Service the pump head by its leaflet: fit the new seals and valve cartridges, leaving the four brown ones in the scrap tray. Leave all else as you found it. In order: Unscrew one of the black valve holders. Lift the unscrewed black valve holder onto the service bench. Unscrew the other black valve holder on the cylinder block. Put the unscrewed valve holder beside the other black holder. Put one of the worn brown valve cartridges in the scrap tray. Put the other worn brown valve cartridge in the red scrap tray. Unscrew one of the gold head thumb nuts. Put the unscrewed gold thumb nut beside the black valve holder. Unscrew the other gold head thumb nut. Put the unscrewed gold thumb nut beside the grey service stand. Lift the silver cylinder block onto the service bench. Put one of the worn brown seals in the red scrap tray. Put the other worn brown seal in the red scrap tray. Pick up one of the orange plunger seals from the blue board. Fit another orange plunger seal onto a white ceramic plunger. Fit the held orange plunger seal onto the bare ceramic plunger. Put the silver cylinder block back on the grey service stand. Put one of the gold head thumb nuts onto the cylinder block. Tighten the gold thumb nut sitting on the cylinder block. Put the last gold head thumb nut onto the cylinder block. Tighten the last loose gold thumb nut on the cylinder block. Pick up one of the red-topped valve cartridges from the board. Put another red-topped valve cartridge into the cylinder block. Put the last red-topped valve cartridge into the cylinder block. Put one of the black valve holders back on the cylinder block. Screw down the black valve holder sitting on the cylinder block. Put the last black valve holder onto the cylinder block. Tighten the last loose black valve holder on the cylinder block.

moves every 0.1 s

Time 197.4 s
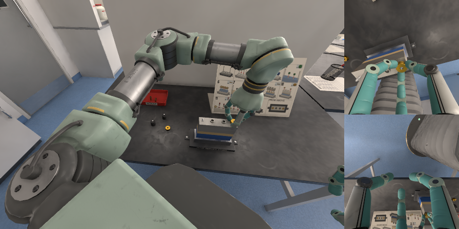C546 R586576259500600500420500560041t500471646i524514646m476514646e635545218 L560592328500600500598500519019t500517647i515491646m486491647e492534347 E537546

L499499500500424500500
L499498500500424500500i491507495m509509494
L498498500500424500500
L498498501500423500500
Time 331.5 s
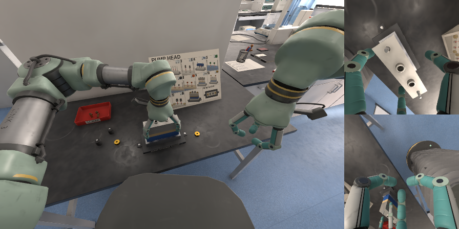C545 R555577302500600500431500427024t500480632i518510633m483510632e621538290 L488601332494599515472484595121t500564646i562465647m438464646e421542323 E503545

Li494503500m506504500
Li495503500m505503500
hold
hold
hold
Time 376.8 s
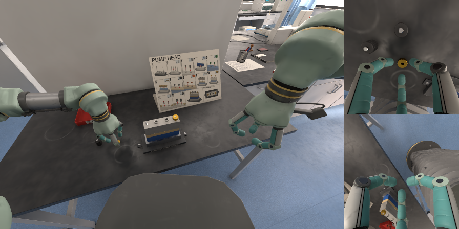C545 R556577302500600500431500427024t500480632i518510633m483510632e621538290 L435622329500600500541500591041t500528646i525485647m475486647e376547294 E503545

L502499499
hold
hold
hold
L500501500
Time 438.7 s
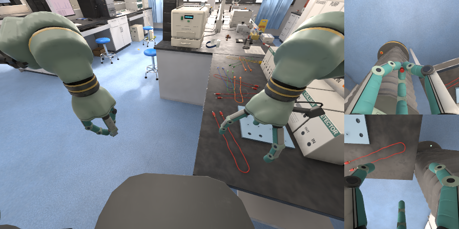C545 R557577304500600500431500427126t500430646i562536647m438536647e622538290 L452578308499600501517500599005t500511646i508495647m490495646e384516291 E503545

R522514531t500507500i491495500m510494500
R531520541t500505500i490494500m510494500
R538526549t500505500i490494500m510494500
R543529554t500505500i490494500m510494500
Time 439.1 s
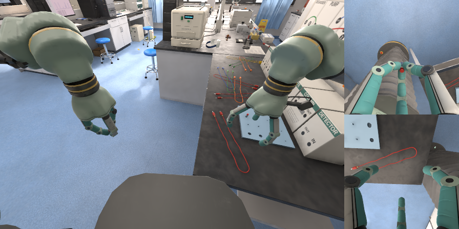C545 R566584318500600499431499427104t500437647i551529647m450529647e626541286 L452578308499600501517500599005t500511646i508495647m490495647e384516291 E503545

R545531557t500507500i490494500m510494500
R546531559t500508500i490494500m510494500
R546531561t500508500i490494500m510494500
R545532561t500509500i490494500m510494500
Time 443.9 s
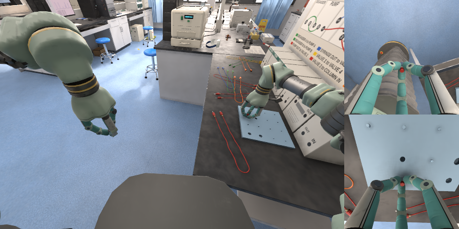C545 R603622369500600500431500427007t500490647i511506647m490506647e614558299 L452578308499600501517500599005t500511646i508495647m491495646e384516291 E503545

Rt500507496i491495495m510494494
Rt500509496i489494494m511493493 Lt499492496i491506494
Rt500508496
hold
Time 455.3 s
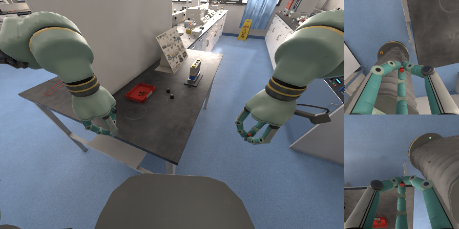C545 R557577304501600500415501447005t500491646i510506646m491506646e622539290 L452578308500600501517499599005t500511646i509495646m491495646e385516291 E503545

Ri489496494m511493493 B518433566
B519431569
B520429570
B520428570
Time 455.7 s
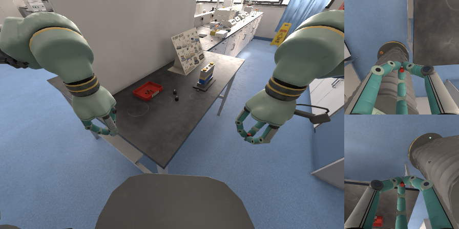C545 R557577304501600500415500447005t500491646i510506646m490505646e620539287 L452578309499600501517499599005t500511646i509495646m491495646e382516294 E503545

B520429570
B520429570
B519430569
B518432567
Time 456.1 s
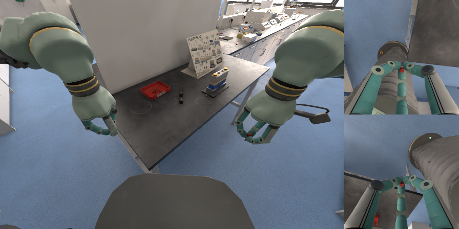C545 R557577304500600500415500447005t500491646i510506646m490505646e619539287 L452578308499600501517500599005t500511646i509495646m491495646e382516294 E503545

B518435564
B517438561
B515442558
B514446553
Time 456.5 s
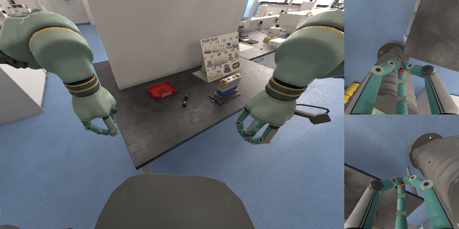C545 R557577303500600500415500447005t500491646i510506646m490505646e620539287 L452578308499600501517500599005t500511646i509495646m491495646e382516293 E503545

B513451548
B511456543
B509462538
B508468532
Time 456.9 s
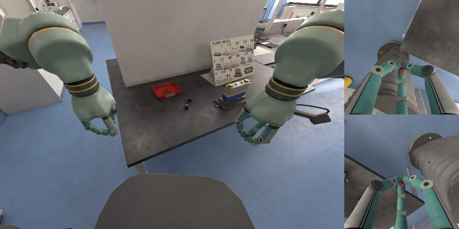C545 R556577303500600500415500447005t500491646i510506646m490505646e620539288 L452578308499600501517500599005t500511646i509495646m491495646e382516292 E503545

B506474525
B504481518
B503488512
hold
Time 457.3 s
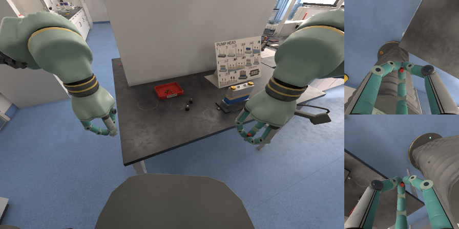C545 R556577303500600500415500447005t500491646i510506646m490505646e621539290 L452578308499600501517500599005t500511646i509495646m491495646e383516291 E503545

hold
hold
hold
Ri490495495m512494493
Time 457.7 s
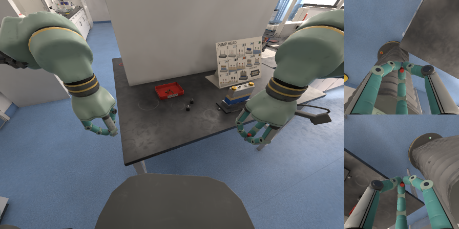C545 R557577303501600500416500447005t500491646i510506646m490505646e622539290 L452578308499600501517500599005t500511646i509495646m491495646e384516291 E503545

hold
hold
Lt499491496m512507493
Lt499491496
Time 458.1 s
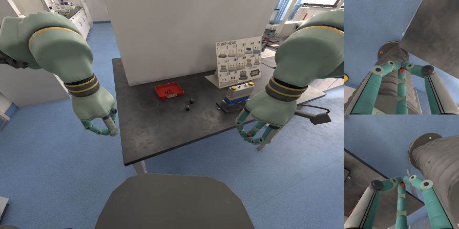C545 R557577303500600500415500447005t500491646i510506646m491505646e622539290 L452578308499600501517500599005t500511646i509495646m491494646e384516291 E503545

hold
Lt499491495m511508493
hold
hold
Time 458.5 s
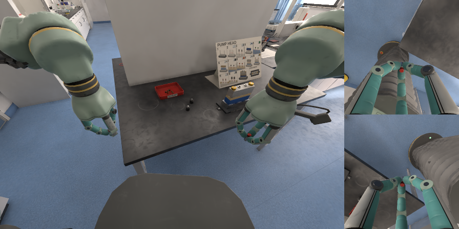C545 R557577303501600500415500447005t500491646i510506646m491505646e622539290 L452578308499600501517500599005t500510646i509495647m491494646e384516291 E503545

B501499500
B503494500
B507487501
B511480502
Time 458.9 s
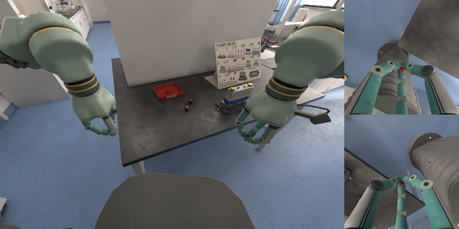C545 R557576304501600500416501447005t500491646i510506646m491505646e622539290 L452578309500600501517499599005t500510646i509495647m491494646e385516291 E503545

B515474502
B519467503
B522460503
B525455504
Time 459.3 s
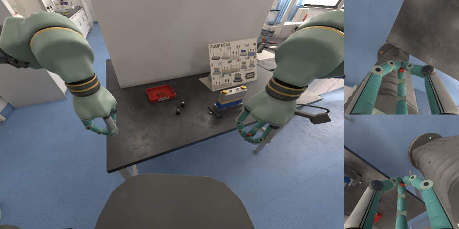C545 R557577304501600500415500447005t500491646i510506646m491505646e620539289 L452578308500600500517500599005t500510646i509495647m491494646e383516290 E503545

B527451504
B530446504
B532442505
B534440505
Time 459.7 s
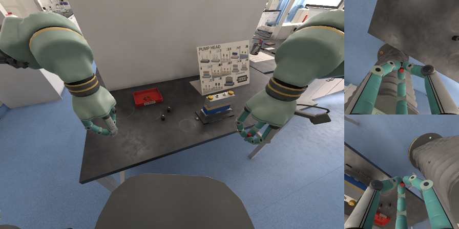C545 R557577303501600500415500447005t500491646i510506646m491505646e619539288 L452578308500600501517500599005t500510646i509495647m491494646e381516290 E503545

B535438505
B536437505
B536436506
B535437505
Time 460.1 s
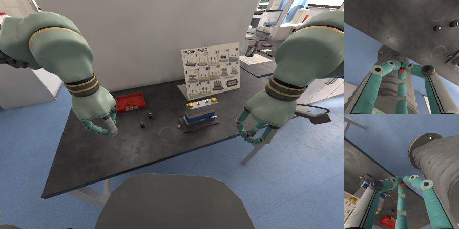C545 R557577303501600500415500447005t500491646i510506646m491505646e619539288 L452578308499600500517500599005t500510646i509495647m491494646e381516289 E503545

B535438505
B534440505
B532443505
B530447504
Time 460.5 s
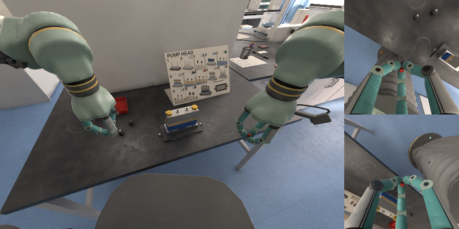C545 R557577303500600500415500447005t500491646i510506646m491505646e618539288 L452578308499600500517500599005t500510646i509495647m491494646e381516289 E503545

B527451504
B524456504
B521462503
B518468502
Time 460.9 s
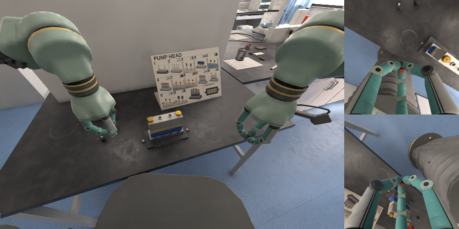C545 R556577303500600500415500447005t500491646i510506646m491505646e619539289 L452577308499600501517500599005t500510646i509495647m491494646e381516290 E503545

B515474502
B511481502
B507488501
hold
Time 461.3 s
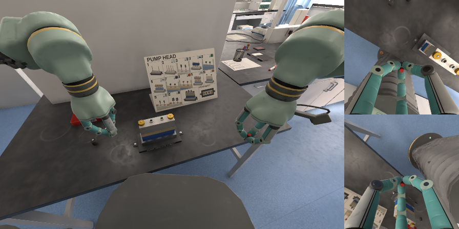C545 R556577303500600500415500447005t500491646i510506646m491505646e620539289 L452578308499600500517500599005t500510646i509495647m491494646e382516290 E503545

hold
hold
R499491499 B500500500
R500485501
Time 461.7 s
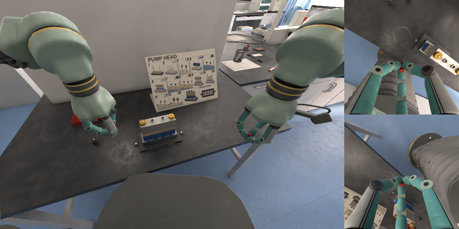C545 R557576303501600500415501447005t500491646i510506646m491505646e622539290 L452578308500600501517499599005t500510646i509495647m491494646e384516291 E503545

R494479504500498500500
R484479508500496500500
R466488515500495500500
R452500522500494500500
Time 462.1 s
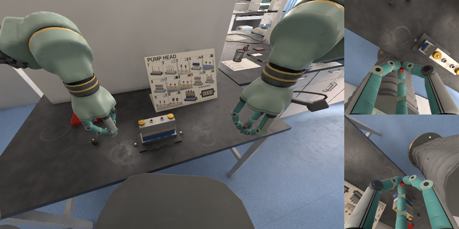C545 R550570307500600500418500443005t500491646i510506646m491505646e617534294 L452578308499600501517500599005t500510646i509495647m491494646e384516291 E503545

R441509527500494500500 Lt499492496m510509493
R436513531500493500500
R433514532501493500500
R432515531501493500500
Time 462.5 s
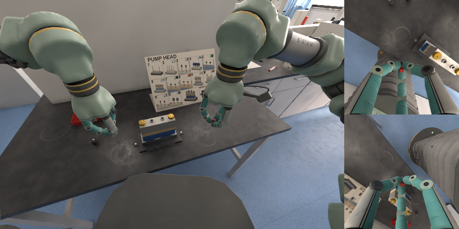C545 R530575317501600499422500437005t500491646i510506646m491505646e599534307 L452578308499600500517500599005t500511646i509495646m491495646e384516291 E503545

R431515530501493501500
R431515530501493501500
R432515531501493501500
R434515531501493500500
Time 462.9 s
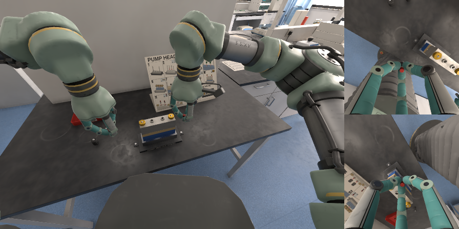C545 R508580327501600500427500431005t500491646i510506646m491505646e578535316 L452578308499600501517500599005t500511646i509495646m491495646e384516291 E503545

R441514529501494500500
R448512525501495501500
R462510519501496501500
R474509513
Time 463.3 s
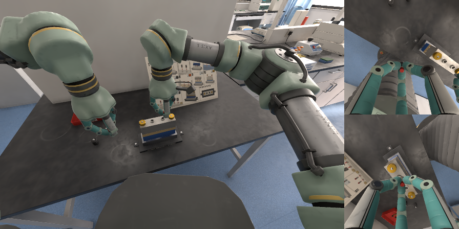C545 R493584334501600500431500428005t500491646i510506646m491505646e560536319 L452578308499600501517500599005t500511646i509495646m491495646e385516291 E503545

hold
hold
R499500500
R500499499
hold
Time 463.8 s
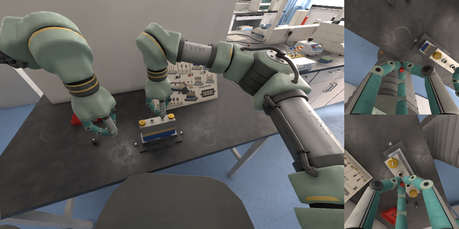C545 R489585336501600500432501427005t500491646i510506646m491505646e557537320 L452578308499600501517500599005t500511646i509495646m491495646e385516291 E503545

hold
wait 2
R503498499
hold
hold
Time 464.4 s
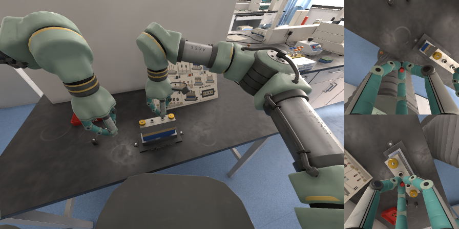C545 R489585336501600500432501427005t500491646i510506646m491505646e557537320 L452578308499600501517500599005t500511646i509495646m491495646e385516291 E503545

R502499498
Rt501506497i489495494m511493493
hold
hold
R502500500
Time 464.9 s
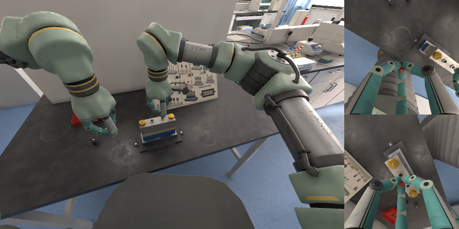C545 R490585336501600500432501427005t500491646i510506646m491505646e557537320 L452578308499600501517500599005t500511646i509495646m491495646e385516291 E503545

R503501501
R504502501
R503503500
R502503499
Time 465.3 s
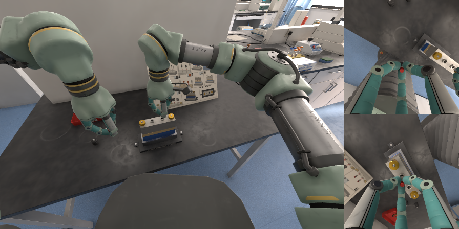C545 R490586337501600500432501427005t500491646i510506646m491505646e558538320 L452578308499600501517500599005t500511646i509495646m491495646e385516291 E503545

R501502499
R501501499
hold
hold
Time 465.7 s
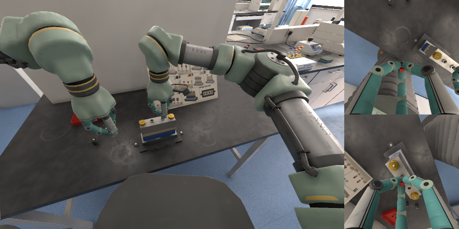C545 R490587337501600500432501427005t500491646i510506646m491505646e558538320 L452578308499600501517500599005t500511646i509495646m491495646e385516291 E503545

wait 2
R500500499
R500502499
R501504499
R501506499
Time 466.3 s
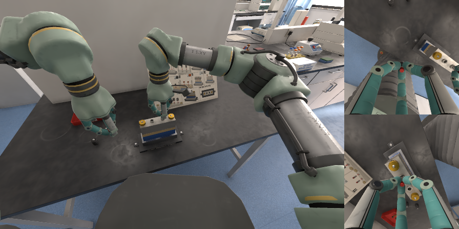C545 R490588337501600500432501427005t500491646i510506646m491505646e558539320 L452578308499600501517500599005t500511646i509495646m491495646e385516291 E503545

R501507499
R501507499
R501506499
Re500509501
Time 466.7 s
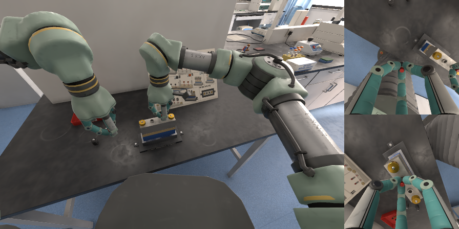C545 R490591337501600500432501427004t500491646i509506646m491505646e558541320 L452578308499600501517500599004t500510646i509495646m491495646e385516291 E503545

hold
Rt501507497i491495495m510495495 Lt499492496m509506495
Rt500507497 Lt500494497i490505494m509503495
Ri493495496
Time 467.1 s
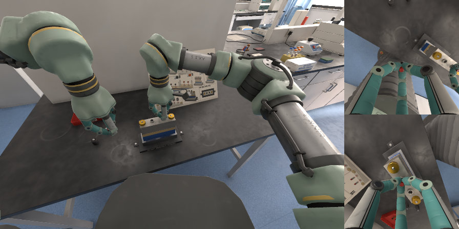C545 R490591337500600500432501427000t500492646i507506645m493502645e558542320 L452578308499600501517500599000t500509645i507495646m494498645e385516291 E503545

hold
Rt500502499i496497498m504499498 Lm507503496
Rt500498500i500499500m500501500
Rt500496500i503501500m497503500
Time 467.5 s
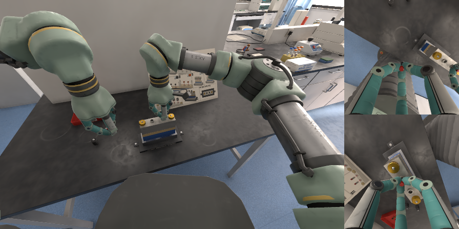C545 R490591337500600500432501427003t500491646i508506645m492502645e558542320 L452578308499600501517500599000t500510646i505494645m496498643e385516291 E503545

Rt500494500i505503500m495504500 Li493507495
Rt500492500i508504501m492506501
hold
Lt500500501i502501502m498497503
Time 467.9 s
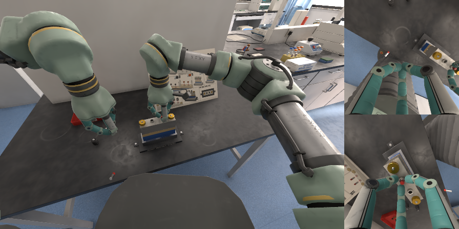C545 R490591337501600500432501427018t500483646i515509646m485507646e558542320 L452578308499600501517500599000t500509645i505495645m495499643e385516291 E503545

Rt500498501m498502501 Lt500498501i500502502m500498503
R501494498 L501495499t500497501i499503501
R501485498 L502489499t500495500i496503500m503501501
R508477496 L507489504500497500500t500497499i496502498m503501499
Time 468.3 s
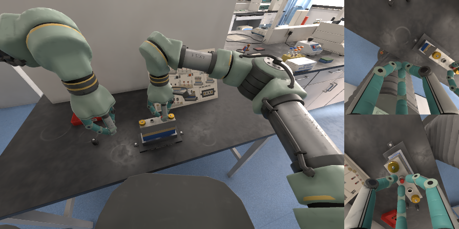C545 R490589337501600500432501427021t500482647i516510646m484509647e558541320 L452576308499600501517500599000t500508648i507496648m494497647e385515290 E503545

R519473492 L515494512500493500500t500493497i491505495m508504496
R537475485 L526503522500487500500t500489494i486508491m512507492
R555481478 L537510532500483500500i486508491m513507492
R569486473 L544514539500480500500
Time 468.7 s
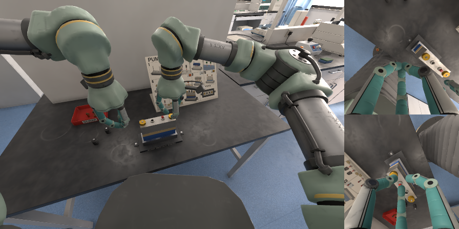C545 R502582333500600501432501427021t500482647i516510646m484509647e567536319 L461577316500600500503500600000t500507647i506497647m495497647e392514296 E503545

R578489470 L546516541500478500500
R581490469 L544516539501478500500
R581490469 L540514536501479500500
R579490469 L533512529501483500500
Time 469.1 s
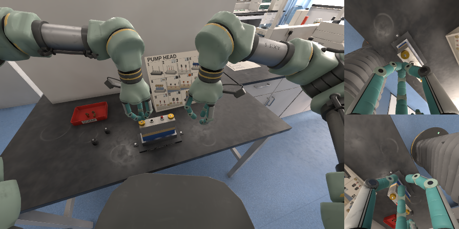C545 R527579323500600501432501427021t500482647i516510646m484509647e591535311 L474582328499600500479500598000t500507647i506497647m495497647e405516308 E503545

R579490469 L524511521501488500500
R579490469 L515510513501493500500
R579490469
R577490469
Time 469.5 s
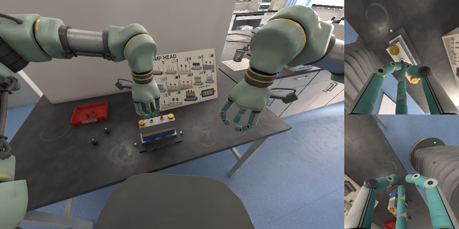C545 R550576315500600501432501427021t500482647i516510646m484509647e615535295 L479585333499600500471500596000t500507647i506497647m495497647e412518312 E503545

R573491471
R564494474
R552497479
R535499485
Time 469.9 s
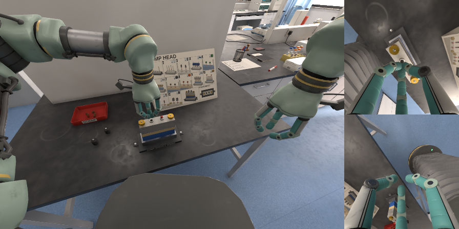C545 R573574306500600501432500427021t500482647i516510646m484509647e631536276 L479586334499600500471499596000t500507647i506497647m495497647e412519313 E503545

R519499491
hold
hold
hold
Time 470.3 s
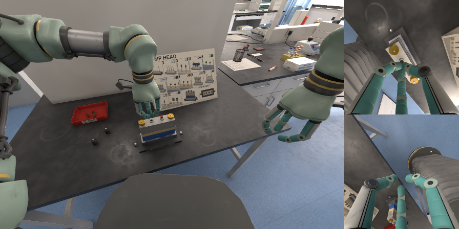C545 R577574305500600500432500427021t500482647i516510646m484509647e634536270 L479586334499600500471499596000t500507647i506497647m495497647e412519313 E503545

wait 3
R498499499 L498499499
R497499500
hold
hold
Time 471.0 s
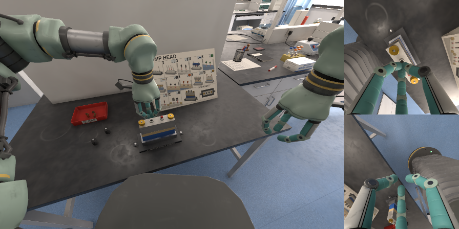C545 R576575305500600500432501427021t500482647i516510646m484509647e634536271 L478586334499600500471499596000t500507647i506497647m495497647e412519313 E503545

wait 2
L501499498
L502500498
L502501498
L501502498
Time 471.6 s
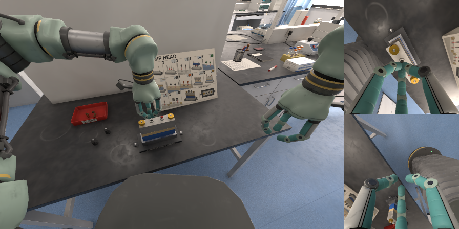C545 R576575305500600500432500427021t500482647i516510646m484509647e634536271 L479586333499600500471499596000t500507647i506497647m495497647e412519313 E503545

hold
hold
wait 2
L500500499
hold
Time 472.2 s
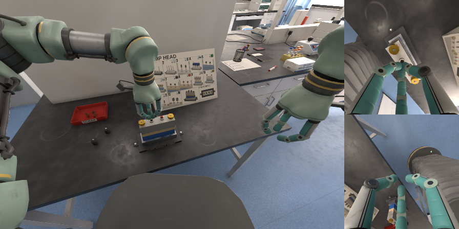C545 R576575305500600500432500427021t500482647i516510646m484509647e634536271 L479587333499600500471499596000t500507647i506497647m495497647e412519313 E503545

L500502499
L499503499
L499505499
L499507499
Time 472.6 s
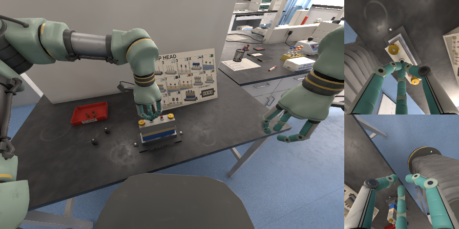C545 R576575305500600500432500427021t500482647i516510646m484509647e634536271 L480588333499600500471499596000t500507647i506497647m495497647e413520314 E503545

L500508499
L500508499
L499506499
L499505498
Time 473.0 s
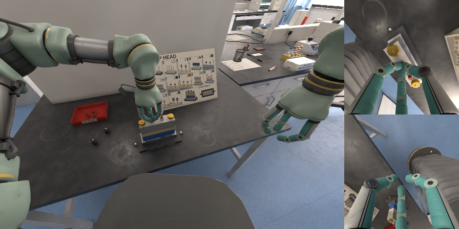C545 R576575305500600500432500427021t500482647i516510646m484509647e634536271 L480590333499600500471499596000t500507647i506497647m495497647e413522314 E503545

hold
hold
hold
hold
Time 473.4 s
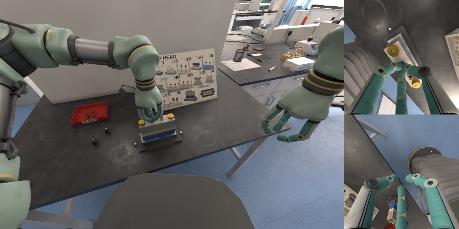C545 R576575305500600500432501427021t500482647i516510646m484509647e634536271 L480591333499600501471499596000t500505646i505498646m496497646e413522315 E503545

hold
hold
L499494500i488507493
L498486499
L496474497500502500500
